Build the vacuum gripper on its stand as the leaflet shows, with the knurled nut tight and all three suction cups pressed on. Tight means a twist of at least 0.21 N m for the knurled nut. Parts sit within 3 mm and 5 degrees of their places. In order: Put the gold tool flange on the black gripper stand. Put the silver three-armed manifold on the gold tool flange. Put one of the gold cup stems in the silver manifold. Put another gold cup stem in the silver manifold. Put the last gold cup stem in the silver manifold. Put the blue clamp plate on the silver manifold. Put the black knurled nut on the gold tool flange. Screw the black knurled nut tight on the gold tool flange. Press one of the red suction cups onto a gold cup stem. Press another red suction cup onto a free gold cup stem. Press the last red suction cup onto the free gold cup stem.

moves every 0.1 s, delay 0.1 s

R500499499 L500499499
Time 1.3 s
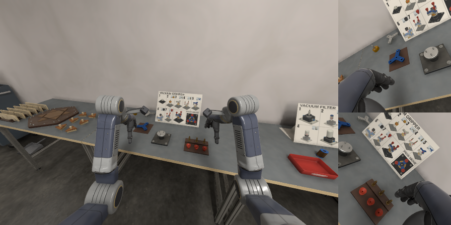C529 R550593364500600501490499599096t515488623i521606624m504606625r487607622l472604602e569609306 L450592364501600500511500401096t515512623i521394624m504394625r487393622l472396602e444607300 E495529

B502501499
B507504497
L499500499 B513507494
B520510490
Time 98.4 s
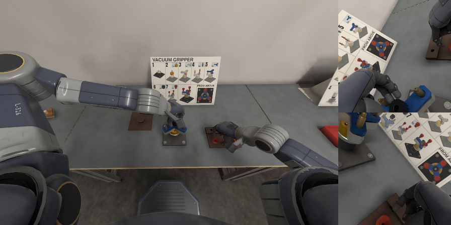C552 R559633314500600501460499592027t515518624i515576626m506544574r490540566l478539559e622578232 L504613325500600499440499420035t515478625i524428625m506428625r490459565l478461559e409542308 E500552

L500499499500452500500e550498518
L500500500500451501500e553501516
L499500500500451501500e553505512
L498500499500451501500e550504508
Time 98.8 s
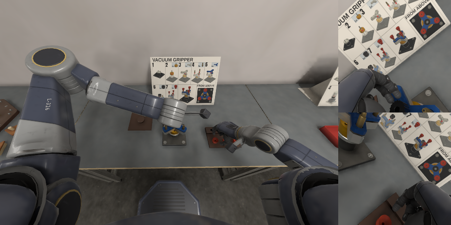C552 R558634314500600501460499592027t515518624i515576626m506544574r490540566l478539559e622579232 L504612326502600500508500400035t515478625i524428625m506428625r490460566l479461559e428543315 E500552

L498500498500459501500e541494502
L499499497500478501500e523492499
Le508497499
L498500499
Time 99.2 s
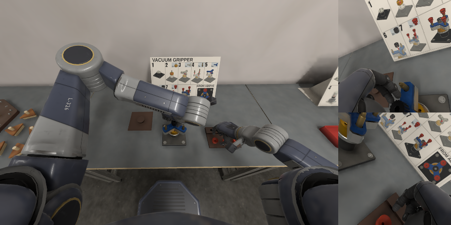C552 R558634314500600501460499592027t515518624i515576626m506544574r490540566l478539559e621579232 L504613326501600501552500415035t515478625i524428625m506428625r490460566l479461559e444542317 E500552

hold
hold
Lt500496499i500502500m500502500
L499501498500501500500t500493499i500504500m500504500
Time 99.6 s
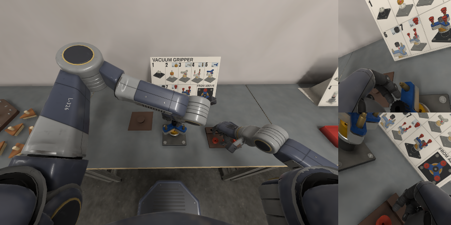C552 R558634314500600501460499592027t515518624i515576626m506544574r490540566l478539559e622579232 L504613326501600500552500415035t515478625i524428625m506428625r490460566l479461559e444542317 E500552

L499501498500502500500i500504500m500504500
L499501499500502500500t500496500i500505500m500504500
Lt500501500i500502500m500502500
L499501499500502500500t501490498i499505499m500504499r500500499l500500499
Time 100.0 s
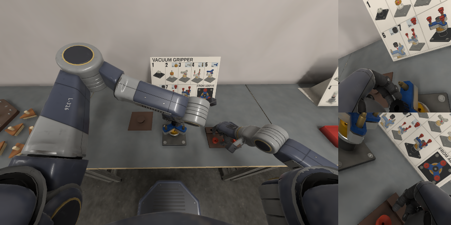C552 R558634314500600501460499592027t515518624i515576626m506544574r490540566l478539559e622579232 L504613326501600500550500413027t515474624i524432625m506432625r490460566l479461559e444542317 E500552

Lt502478493i498509497m500509496r500500497l500500497
L499500499500505500500t504469489i498514496m499513495l501500497
L499500499500521500500r500500497
L499500500500538500500i498515495m499513495r500500497l501499497e465491495
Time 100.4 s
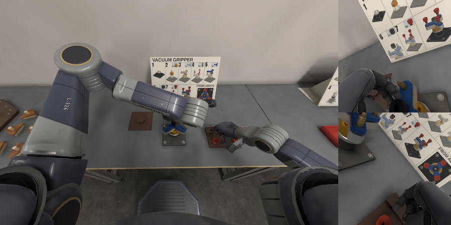C552 R558634314500600501460499592027t515518624i515576626m506544574r490540566l478539559e621579232 L504613326501600500542500409023t515472624i524433625m506434624r490460563l479461557e443542317 E500552

L499500500500546500500t502472489e455490491
L499500500500548499500t502473490i498514496m501512496r500500497e449495488
L499500500500548499500t501475491i498512497m501510497r500500497l500500498e447499485
L499500499500547500500t500476492m501509497l500500498e451502483
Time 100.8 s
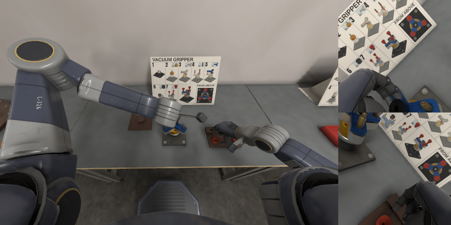C552 R558633314500600501460499592027t515518624i515576626m506544574r490540566l478539559e622579233 L504613326500600499475499403023t516472624i524434625m506435624r490460560l479460554e426538314 E500552

L499500499500543500500t500478493i498510497m500508497r500499497e461502484
L499500499500539499500t499481494i498510497m500508497l500499498e473495485
L499500499499535499500t499484495i498509497m500507497e482496488
L500500499499532499500t499485496i498508498m500506498r499499499e485507493
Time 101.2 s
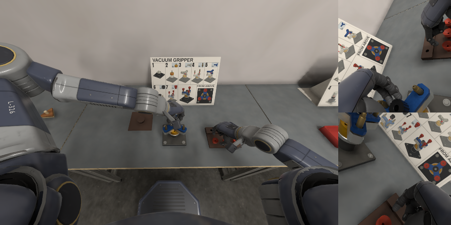C552 R558634314500600501460499592027t515518624i515576626m506544574r490540566l478539559e622579232 L503614325499600499423499437023t516471624i524433625m506434625r490459557l479460552e409538306 E500552

L500500499500531499500t499484495m500507497l500499499e485526499
L500500499500532499500t500479493i499511497m500509497r500498499e486546504
L500500499500534500500e493550506
L500500499500536500500t501478493e505541508
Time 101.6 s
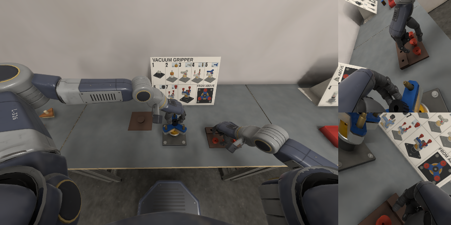C552 R559634314500600501460499592027t515518624i515576626m506544574r490540566l478539559e622579232 L504613325500600499402500479023t515472624i524434625m506434625r490458556l478459551e403548305 E500552

L500499498500541500500e514533511
L500500498501545500500e523526514
L500500498501547500500e533518517
L500500498500548500500e540510518
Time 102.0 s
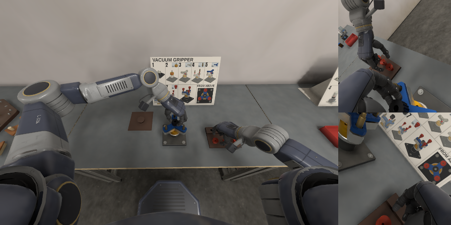C552 R558634314500600501460499592027t515518624i515576626m506544574r490540566l478539559e622579232 L503613325500600500409500541023t515472624i524434625m506434625r490457556l478458550e408563309 E500552

L500500498500549501500t501480494e545503517
L500500498500549501500e548498515
L500500498500536501500
L499499498501516501500i498509497
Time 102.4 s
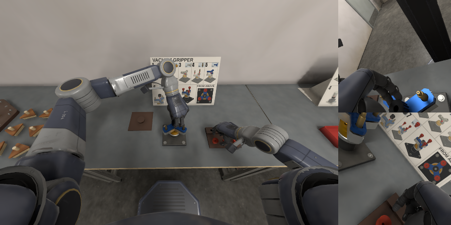C552 R558634314500600501460499592027t515518624i515576626m506544574r490540566l478539559e622578232 L503613325500600499457500590023t514472624i524435625m506434625r490457556l478458550e426565317 E500552

hold
Lt501481494i498508498m500507498
L499500498t501482494
Lt500491498i499504499m500503499
L499499498500499500500t500501500i501500500m500500499
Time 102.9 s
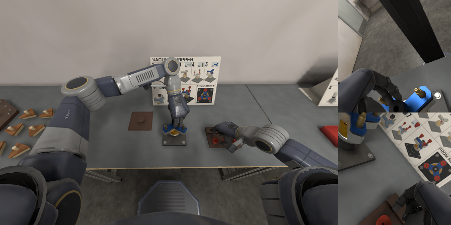C552 R558633314500600501460499592027t515518624i515576626m506544574r490540566l478539559e622578232 L503613325500600500464500593023t515473624i524434625m505434625r490457556l478458550e430564318 E500552

Lt500501500i500498500m500498500
L500498499501498501500t500502500i500497500m500497500
L500497499501486501500t500502500i500495500m500496500
L500498499501467500500t500502500i500497500e469500492
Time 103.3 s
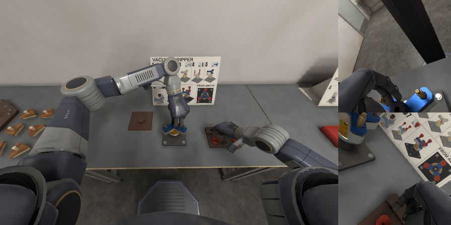C552 R558633314500600501460499592027t515518624i515576626m506544574r490540566l478539559e621578232 L503613325499600500456500590031t514477625i524431625m505431625r490457556l478458550e427565317 E500552

L498499499500455500500e457499487
L497500499500452500500e457497484
L498500500500451500500t500501500r500501502l500501501e459492482
L499499500501451499500t501501500i500499500m501499501r500503503l500501503e465482482
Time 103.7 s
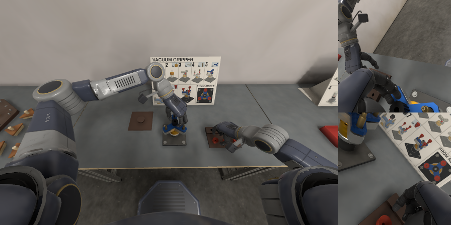C552 R558634314500600501460499592027t515518624i515576626m506544574r490540566l478539559e622579232 L504613325498600499412499548033t514478624i524430625m505430625r490457556l478458550e414564313 E500552

L499500499501455499500r500502506l501502506e473474484
L499499498500460499500r500501504l500500504e485466488
L500499499500463499500m500499500r500500503l500501503e497454491
L500500499500466500500i500499500r500500502l500500502e507451494
